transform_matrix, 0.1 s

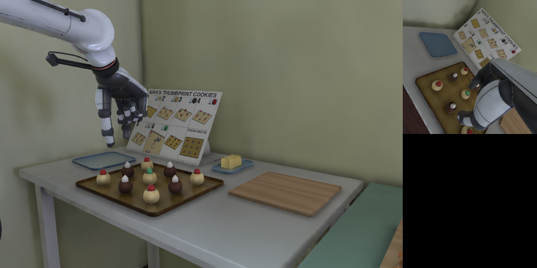R 497 110 172, 2 0 -100, 93 37 2, 43, tips 22 22 177, 21 111 178, 8 62 104, -14 57 93, -31 57 82. Base. Camera -85 -568 343, 81 56 -19, 57 -82 -1
matrix: -0.367 0.930 0.017 0.497 0.930 0.368 0.000 0.110 -0.006 0.016 -1.000 0.172; gripper: 0.043; thumb: 0.022 0.022 0.177; index: 0.021 0.111 0.178; middle: 0.008 0.062 0.104; ring: -0.014 0.057 0.093; little: -0.031 0.057 0.082
base: 0.000 0.000 0.000

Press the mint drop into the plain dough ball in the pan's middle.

matrix: -0.371 0.929 0.000 0.474 0.929 0.371 -0.002 0.112 -0.001 -0.001 -1.000 0.174; gripper: 0.045; thumb: 0.022 0.021 0.177; index: 0.021 0.112 0.178; middle: 0.009 0.062 0.106; ring: -0.014 0.057 0.094; little: -0.031 0.056 0.084
